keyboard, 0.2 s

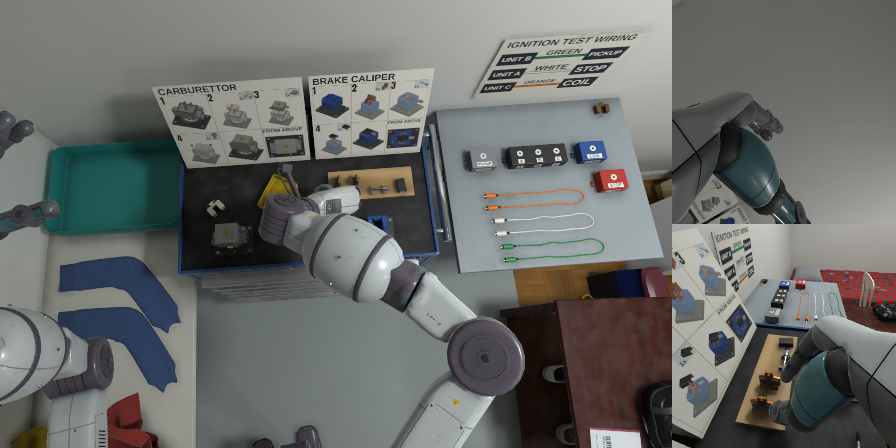R 9 987 346, 0 86 51, 100 1 -3, 16, tips 21 32 154, 23 84 155, 9 54 93. L -374 467 192, 80 -17 57, 56 -14 -82, 119, tips 21 14 152, 30 -130 154, 6 -130 154. Base. Camera 1077, 0 97 25, 100 0 0

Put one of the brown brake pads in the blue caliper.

R> d2 f12 w12 x7 thumb 0 7 0 index 1 -5 0
